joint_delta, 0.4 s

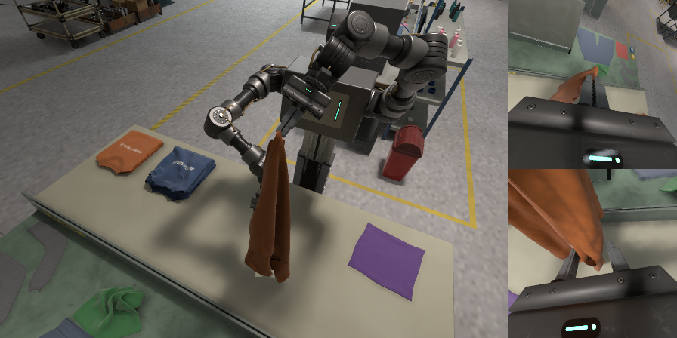R joints 87 13 -117 102 -39 -56 -32, 620 -35 1085, 76 20 -62, 25 -97 0, 50. L joints 142 7 -106 71 -61 14 -18, 655 19 1618, 73 -28 -62, -15 -96 25, 3. Torso joints 938. Base. Camera 1150 183 2016, -63 -30 -72, -45 89 2

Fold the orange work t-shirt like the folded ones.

R500501500501502500498500 L500501501501501499500499 B500500500
